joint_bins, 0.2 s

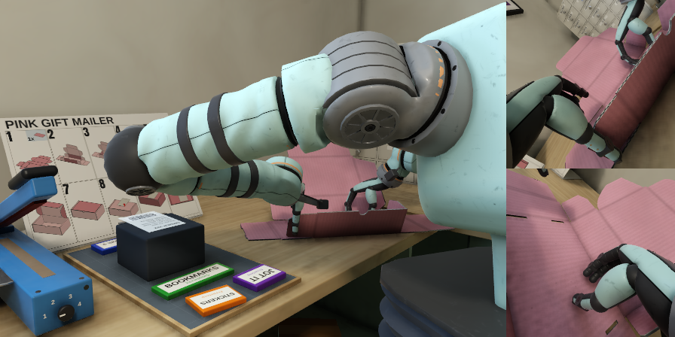R joints 81 55 -88 103 56 -43 81, 542 -85 816, -3 18 -98, 92 40 5, 29, tips 12 19 105, 18 60 105, 4 60 105. L joints 55 63 -69 122 11 -46 89, 507 100 853, 40 -26 -88, -74 48 -47, 61, tips 13 10 103, 13 -89 104, 5 -37 62. Torso joints 206. Base. Camera -319 511 1118, 92 -34 -17, -34 -94 1

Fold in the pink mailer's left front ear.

125 125 128 123 126 131 126 89 128 128 128 128 128 128 128 128 128 129 127 127 126 129 130 127 192 128 128 128 128 128 128 128 128 128 128 128 128 128
